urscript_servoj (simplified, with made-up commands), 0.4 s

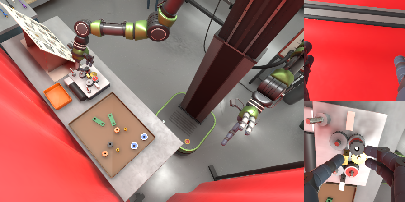R joints 50 13 77 36 -71 115, 453 -566 966, 0 0 -100, -99 -16 0, 31, tips 0 -25 145, 12 23 146, -12 25 147. L joints -7 -55 140 -11 -32 13, 359 214 1216, 100 0 7, 7 0 -100, 126, tips 0 75 145, 12 -74 147, -12 -74 147. Torso joints 840. Base. Camera 715 82 1857, -36 -24 -90, -66 74 7
right: servoj([0.8663, 0.2338, 1.3392, 0.6272, -1.2315, 1.9991])
right: rq_move(191)
right: set_thumb([0.000, -0.025, 0.145])
right: set_index([0.012, 0.023, 0.146])
right: set_middle([-0.012, 0.025, 0.147])
left: servoj([-0.1191, -0.9637, 2.4475, -0.1876, -0.5500, 0.2327])
left: rq_move(0)
left: set_thumb([0.000, 0.075, 0.145])
left: set_index([0.012, -0.074, 0.147])
left: set_middle([-0.012, -0.074, 0.147])
set_torso([0.840])
set_base([0.000, 0.000, 0.0000])

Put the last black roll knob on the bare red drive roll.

right: servoj([0.6766, 0.1740, 1.4792, 0.5924, -1.2715, 2.0949])
right: rq_move(187)
right: set_index([0.012, 0.024, 0.146])
left: servoj([-0.1187, -0.9636, 2.4477, -0.1865, -0.5504, 0.2315])
set_base([0.000, 0.000, -0.0004])
